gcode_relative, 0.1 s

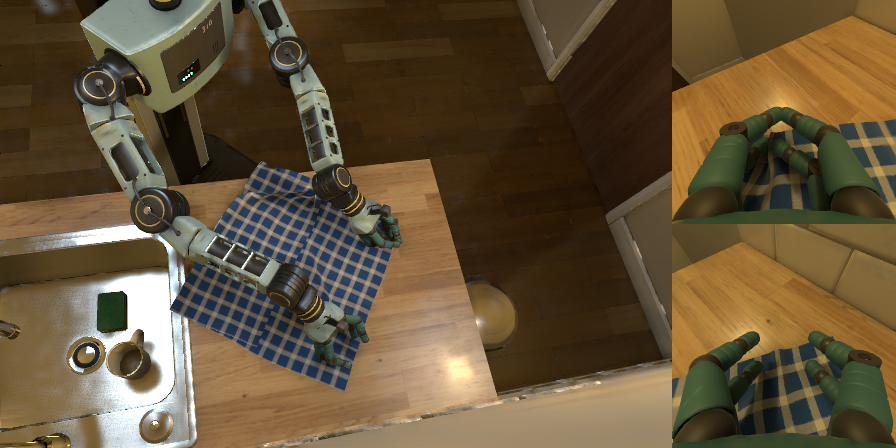R 794 -322 949, 78 0 -63, 0 -100 0, 50, tips 19 -33 131, 19 33 131, -19 33 131, -19 -33 131. L 734 -56 942, 80 9 -60, 12 -99 2, 0, tips 19 2 131, 19 -7 132, -19 -22 129, -19 -7 126. Camera 764 -554 2048, -13 38 -92, 82 56 11

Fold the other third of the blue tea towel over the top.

T1 G91 G1 X-0.2 Y0.6 Z-2.4 A0.1 B-0.3 C0.0 S50.0
